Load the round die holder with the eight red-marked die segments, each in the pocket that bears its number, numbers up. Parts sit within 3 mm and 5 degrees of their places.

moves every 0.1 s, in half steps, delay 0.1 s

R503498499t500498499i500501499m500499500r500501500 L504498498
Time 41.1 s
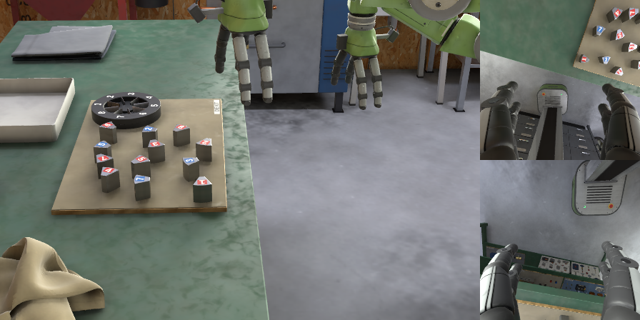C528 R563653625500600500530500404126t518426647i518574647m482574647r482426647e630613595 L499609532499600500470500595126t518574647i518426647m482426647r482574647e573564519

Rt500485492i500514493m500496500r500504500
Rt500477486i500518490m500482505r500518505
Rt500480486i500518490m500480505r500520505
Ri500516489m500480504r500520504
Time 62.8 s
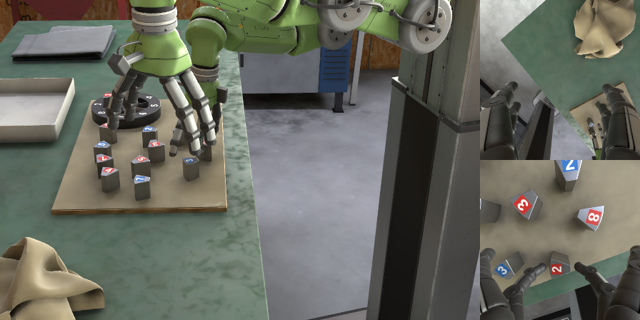C528 R476672599490599503533500594126t518402631i518604628m482530647r482470647e546617638 L469608482500600500416500555126t518574647i518426647m482426647r482574647e533569519

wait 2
Rm500492499r500509498
Rm500489497r500513497
Rm500486496r500516495
Rm500483494r500517494
Rm500482494r500518494
hold
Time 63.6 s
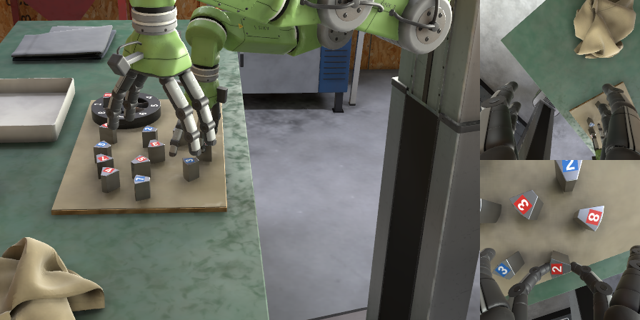C528 R476672599490599503533500594126t518402631i518604628m482523647r482477647e546617638 L469608482500600500416500555126t518574647i518426647m482426647r482574647e533569519

hold
R501484503
R495466508500506500500
R482440524499520502500
R470426545500536500500
R452436569500556500500
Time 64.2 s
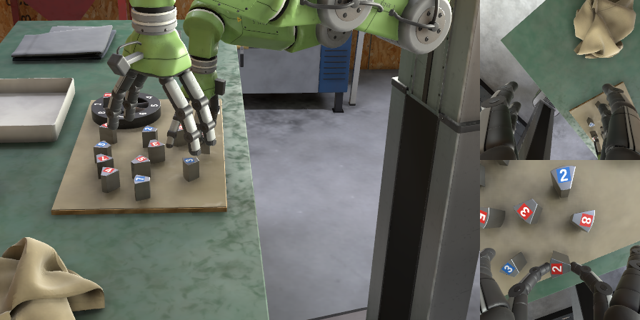C528 R473664602490599504542501591126t518402631i518604628m482523647r482477647e544615637 L469608482500600500416500555126t518574647i518426647m482426647r482574647e533569519

R436456587500572500500
R424478601501584498500
R421492606501590498500
R420500608502594501500
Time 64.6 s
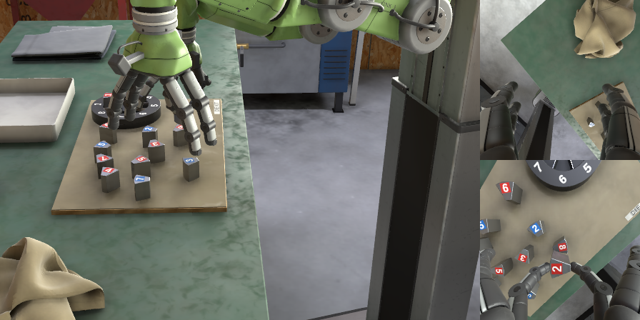C528 R460656619494600508581500558126t518402631i518604628m482523647r482477647e533613635 L469608482500600500416500555126t518574647i518426647m482426647r482574647e533569519

R421498606502594501500
R423496603502594501500
R424494601502594501500
R425496597502592501500
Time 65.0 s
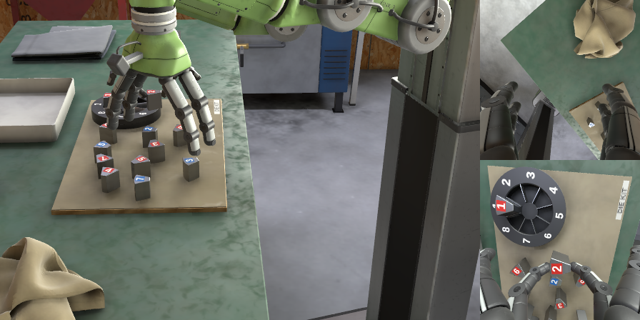C528 R446657638500600510600499504126t518402631i518604628m482523647r482477647e520612636 L469608482500600499416500555126t518574647i518426647m482426647r482574647e534569519

R424496594502590501500e409460535 Le497502498
R433494583501580503500
R445494569501568503500
R461498546501548503500
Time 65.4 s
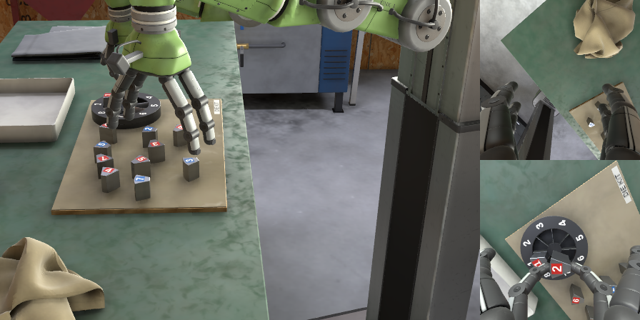C528 R429657658507599508580499440126t518402631i518604628m482523647r482477647e499604644 L469608482500600499416500555126t518574647i518426647m482426647r482574647e534569519

R475498529502530504500
R490498512501516503500
hold
hold
